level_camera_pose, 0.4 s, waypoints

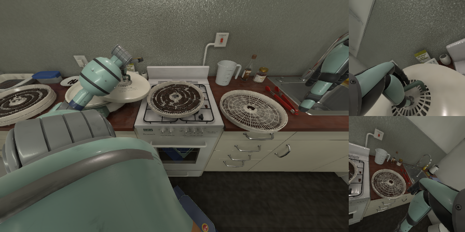R 286 145 206, 0 100 0, 71 0 70, 96, tips 15 -12 123, 21 106 124, 4 106 125, -13 107 122. L -306 324 634, -22 96 19, 58 29 -76, 33, tips 15 -23 124, 21 -71 125, 4 -71 125, -12 -72 122. Camera 1376, -1 72 69, 100 1 0
R572536301500600500571500570096t500500500i500500500m500500500r500500500 L423581409478596519558529424033t500500500i500500500m500500500r500500500

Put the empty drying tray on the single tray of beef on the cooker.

L423581409477595519558529424023t500495500i500504500m500505500r500505500
